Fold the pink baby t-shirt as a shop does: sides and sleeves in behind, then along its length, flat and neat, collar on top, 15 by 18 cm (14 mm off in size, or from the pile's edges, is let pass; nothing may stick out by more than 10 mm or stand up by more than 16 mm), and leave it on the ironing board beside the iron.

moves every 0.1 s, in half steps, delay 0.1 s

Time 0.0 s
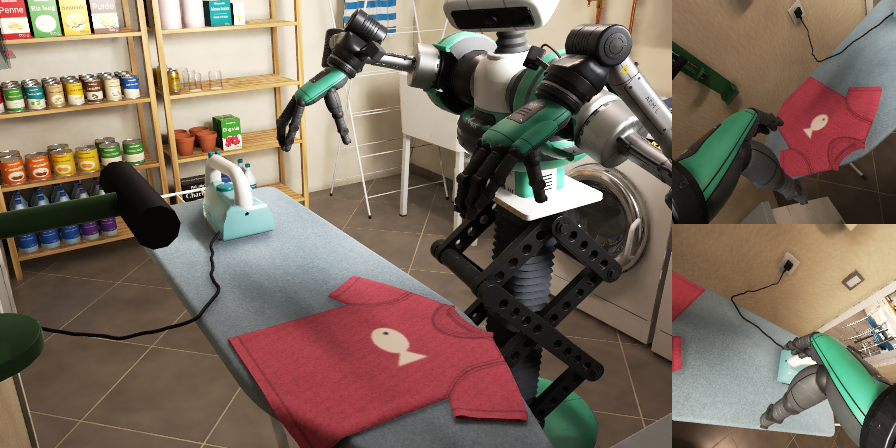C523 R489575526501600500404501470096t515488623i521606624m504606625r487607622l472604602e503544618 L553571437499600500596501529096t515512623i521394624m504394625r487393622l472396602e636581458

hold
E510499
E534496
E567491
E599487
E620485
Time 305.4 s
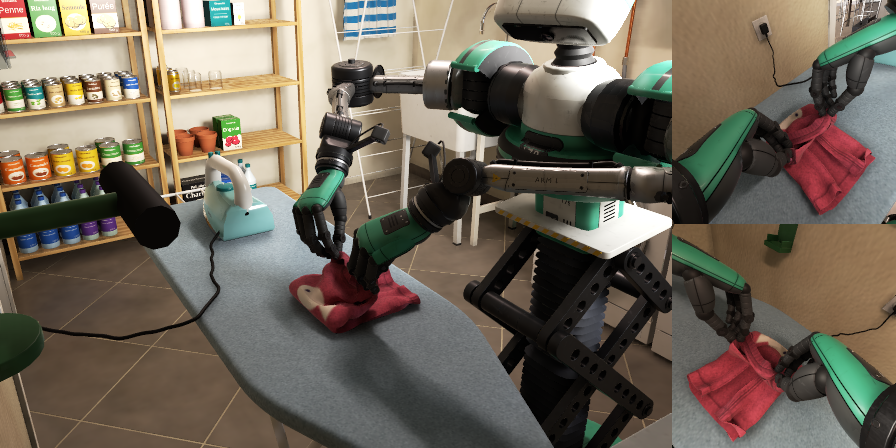C523 R497610481522594474435494424000t516543622i522557625m505555624r488551622l472553609e508560598 L511608459489594533598505517000t516455622i521442625m504446624r488448621l472446609e615556406

R516510509486500512500 L516510509497500518500
R516508509486500512500 L516510509497500518500e526510494
R514510508486500512500 L515510506496502517500
R514510508487498511500 L514510508496502517500
R514512508489498512500 L514512508497502518500
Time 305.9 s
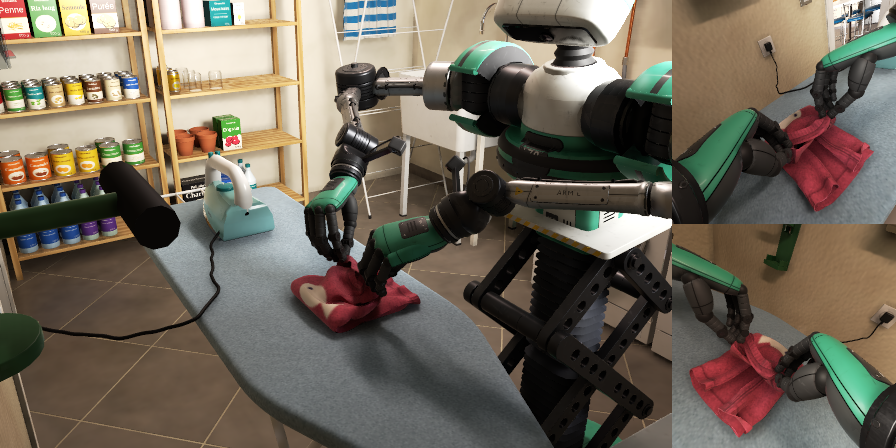C523 R500613483512592462437478426000t516543622i522557625m505555624r488551622l472553609e511563604 L514611460475592529596522515000t516454622i521442625m504446624r488448621l472446609e621559404

R514510508488498514500 L514510508497502518500
R515512510487498511500 L514510508497500518500
R515512510487498511500 L514510508496500517500
R514510508487500511500 L516512509496502517500
R513510506487498511500 L514512508498502516500
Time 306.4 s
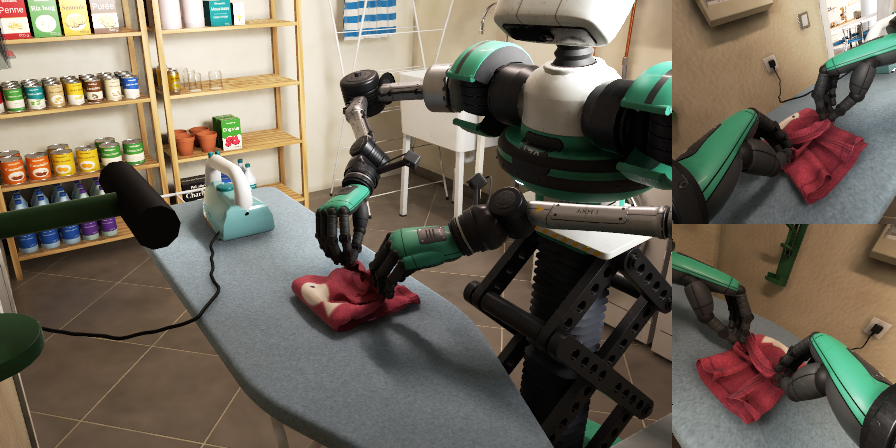C523 R504616485503588452441463428000t516543622i522557625m505555624r488551622l472553609e514568610 L518614462461588526592537513000t516454622i521441625m504446624r488448621l472446609e628566404

R513512506487498511500 L514510508498502516500
R513512509487498511500 L514512505497502515500
R513510509487498511500 L514512508498502516500
R511510508490498510500 L514510508498502516500
R509508504494498505500
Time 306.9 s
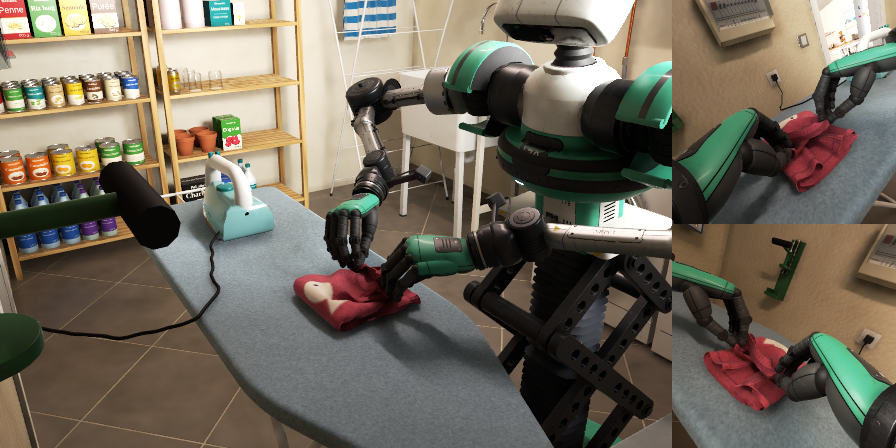C523 R507619487495582443447449432000t516544622i522557625m505555624r488551622l472553609e518574615 L521617464448582526586551510000t516454622i521441625m504446624r488448621l472446609e634573405

L502502501
hold
hold
R502502501502500501500 L503502502498500499500
R503504502503500502500 L507504505497500498500
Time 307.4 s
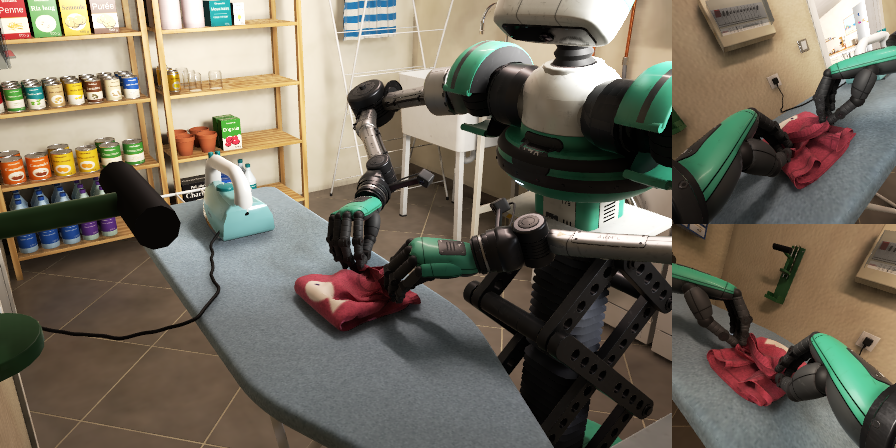C523 R508619487494581441448447433000t516544622i522557625m505555624r488551622l472553609e520576616 L521617464447581525584553510000t516454622i521441625m504446624r488448621l472446609e635574405

R505506503504500501500 L510506507497500498500
R505506503504500501500 L510508507497500498500
R505506503504500501500 L508510506498500496500
R506506502 L507508505498502496500
R503504502502500501500
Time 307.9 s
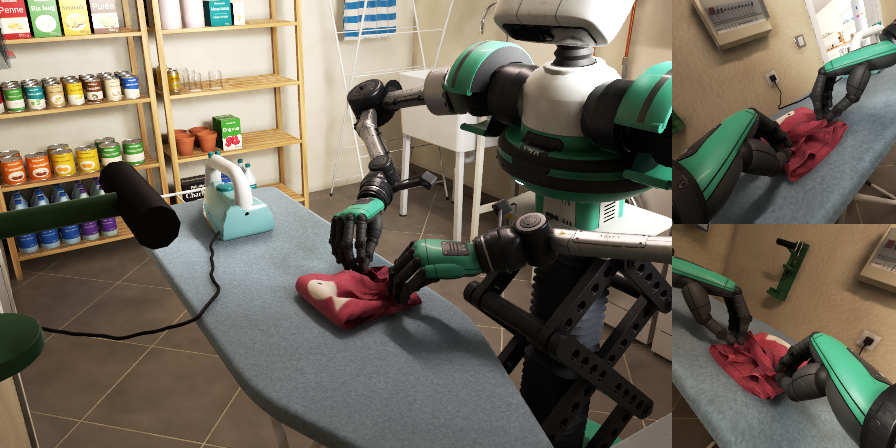C523 R509621488494583444449449431000t516544622i522557625m505555624r488551622l472553609e519575616 L524620466449583523586551508000t516454622i521441625m504446624r488448621l472446609e635575405

R500500500 L502500501
hold
hold
R500498500505502496500t501513495 L500498500499498494500
R500498500509502491500t500508497i499492497m500498499r499502500l500502500 L500498500501498488500t501494498i500509497m501500500r500498500l500498500
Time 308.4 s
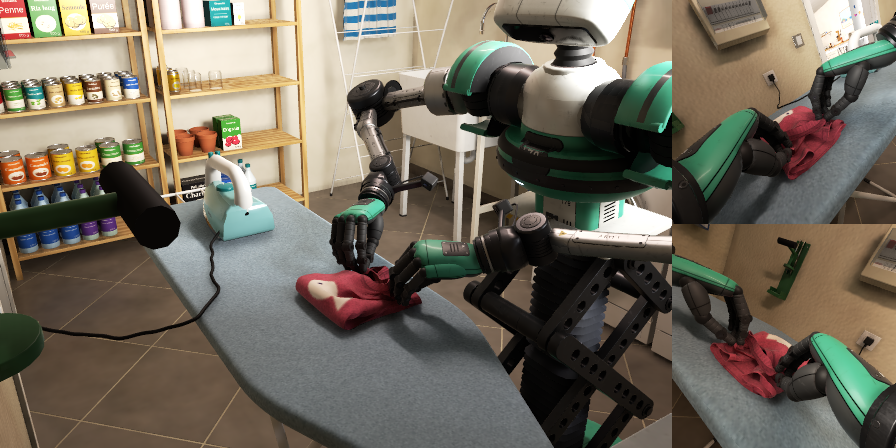C523 R509622488493583445448450430000t516544622i522557625m505555624r488551622l472553609e519576615 L524620466450583523586550508000t516454622i521441625m504446624r488448621l472446609e635575405

R501498498511500491500t499496500i499500499m499504500r499508500l500506500e486478488 L498498499502500487500t500506501i500502499m500495501r500493500l500494500
R500498500511500491500t499492502i499502500m499504501r500507500l500507500 L498498499502500484500t499511503i500499500r500493500
R500496500514500490500t499485502i500508500m500510501r501508499l500509500 L500498500502500484500t499517503i500493500m500490502r500491500l500490500e481474496
R502496501514500490500t500491502i500504501m500504501r500505500l500506500 L500496500500500483500t500509502i500496501m500497501r500496500l500495500
R502496501514500490500t500492500i500506500m500506500r500508500l500508500 L500496500500500483500t500508500i500494500m500494500r500494500l500493500
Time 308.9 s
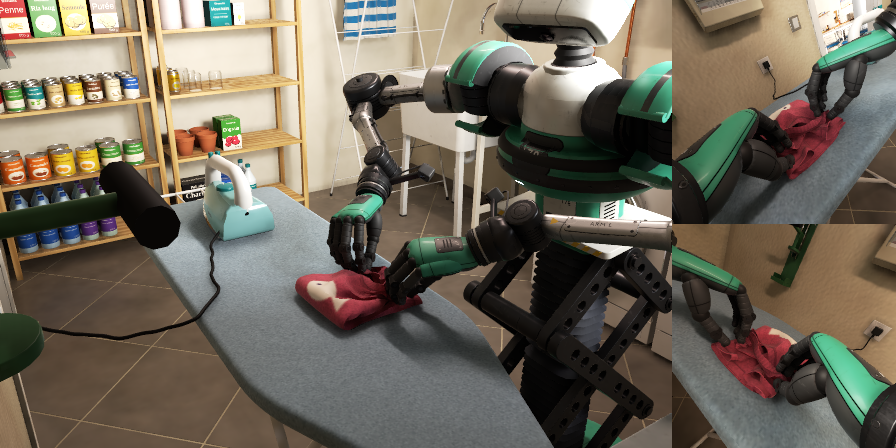C523 R509621488501589455444463426014t515533624i521562625m504562625r488560621l472562609e516571613 L524620466461589524592538509014t515467624i521438625m504438625r488439621l472437609e632570404

R502496501516498492500 L500496500498500482500
R502496501516498492500 L503496500498502482500t500503500
R502494501517498490500t500499500 L504496501499504480500i500499500
R502496504519498491500 L504496501499504480500
R503496502517496493500 L504496501498502482500
